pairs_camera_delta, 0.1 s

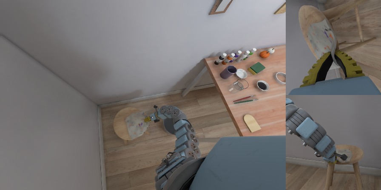R 27 231 1009, -69 45 57, 66 8 75, 1. Base. Camera 1481, 0 -36 -93

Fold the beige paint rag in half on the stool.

position x=-8 y=+1 z=-14 rotation rx=+2.2 ry=+6.1 rz=-3.4 grip=+1 | base forward=+0 left=+0 turn_left=+0.0
